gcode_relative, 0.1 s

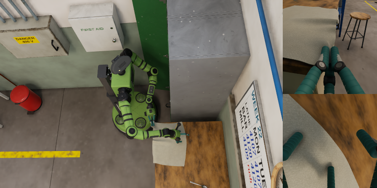R 551 -484 21, 64 5 -77, 77 2 64, 98. L 286 -375 10, 14 -98 -14, -85 -19 49, 5. Camera 445 -985 2159, -11 39 -91, 99 1 -12

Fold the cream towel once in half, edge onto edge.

T1 G91 G1 X0.0 Y0.0 Z0.0 A0.0 B0.0 C0.0 S96.7
T2 G91 G1 X0.0 Y0.0 Z0.0 A0.0 B0.0 C0.0 S0.0
